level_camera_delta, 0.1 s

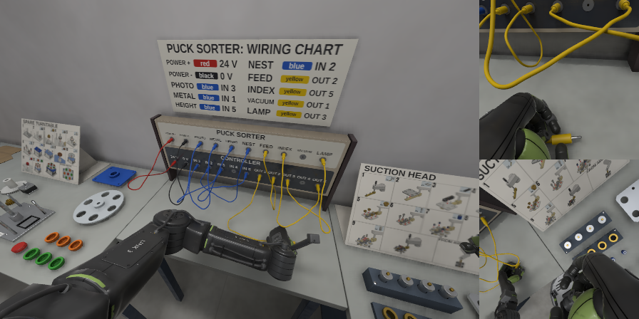R 378 285 150, -85 49 19, 52 82 24, 14, tips 17 27 106, 17 67 108, 7 44 74, -10 40 66, -21 39 59. L 186 614 332, 50 85 14, 26 0 -97, 6, tips 18 -31 106, 18 -61 108, 6 -44 74, -10 -40 66, -22 -39 59. Base. Head 15 35. Camera 610, 0 57 82, 100 0 0

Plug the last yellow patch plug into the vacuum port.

R500500500500500500501t500500501i500499499m500500499r500500500l500500500 L501498499500500499495t499497500i500505500m500500500r500500500l500500500 B500500500
